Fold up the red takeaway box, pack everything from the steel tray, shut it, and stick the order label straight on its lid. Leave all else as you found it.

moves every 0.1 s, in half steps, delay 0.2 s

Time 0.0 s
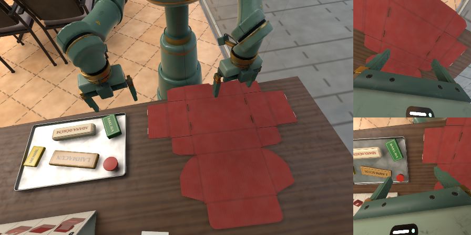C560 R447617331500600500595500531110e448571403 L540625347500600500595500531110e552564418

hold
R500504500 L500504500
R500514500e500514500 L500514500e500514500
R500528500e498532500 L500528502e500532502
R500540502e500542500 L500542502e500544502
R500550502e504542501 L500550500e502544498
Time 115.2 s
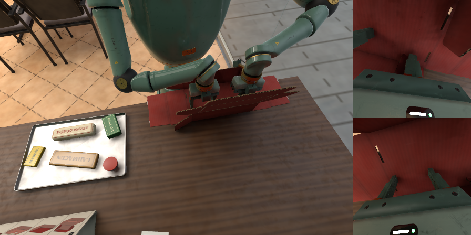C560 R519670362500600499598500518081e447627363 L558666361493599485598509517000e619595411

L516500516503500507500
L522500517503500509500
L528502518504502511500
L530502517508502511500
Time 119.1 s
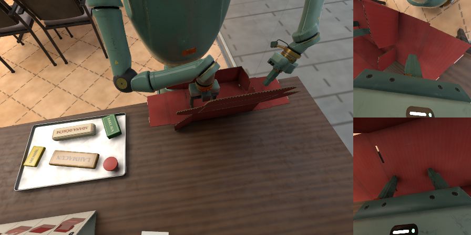C560 R519670362500600499598500518081e447626363 L588661381456584470585550515000e627589463

Le466554523
L501500506498498502500e472538526
L506502517495498503500e481514532
L512502530493496505500
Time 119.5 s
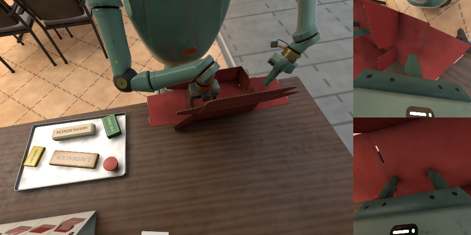C560 R519670362500600499598500518081e447626363 L588661381456584470585550515000e622597467

L516500541491494507500
L519500549489492508500e478482565
L523500550486490510500
L523500550486490510500
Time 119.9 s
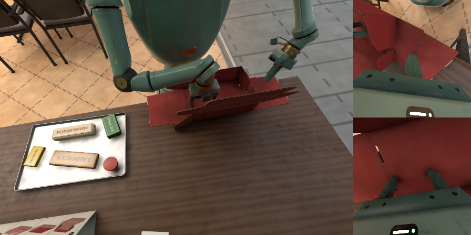C560 R519670362500600499598500518081e447627363 L591661388453580463582555515000e618595480

R498500500500500500500 L498498502500500500500 B500500500
R500500500
hold
hold
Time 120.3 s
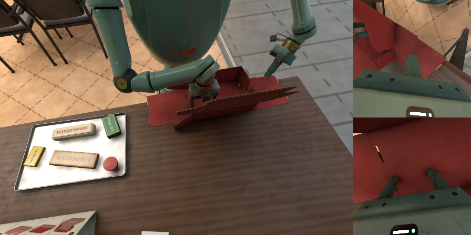C560 R519670362500600500598500518081e447627363 L592661392452577459580558515000e616595483

hold
L501508504498498502500
L505516509495496503500
L506522515491494507500
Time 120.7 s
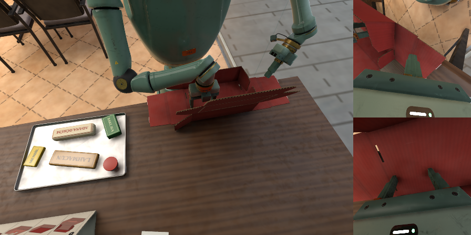C560 R519670362500600500598500518081e447627363 L592661392452577459580558515000e616595483

L507526521489492508500
R497498506 L499496506498500500500 B500500499
L499498506
hold
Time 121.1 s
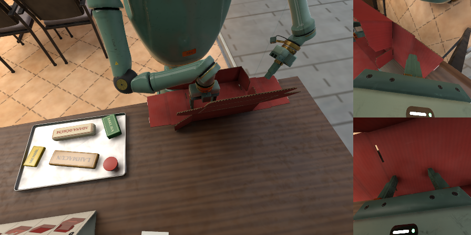C560 R519670362500600500598500518081e447627363 L593663392451576456579559514000e614597484

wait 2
L500498500
L501500494
R499498504 L502500488
L502502486
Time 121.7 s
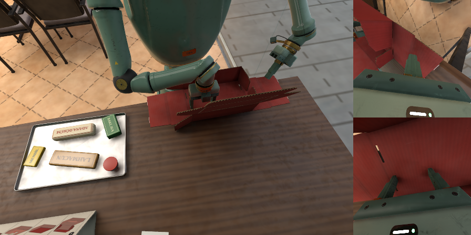C560 R518670362500600500598500518081e447627363 L594663391451576456579559514000e614597483

L501500490
hold
hold
hold
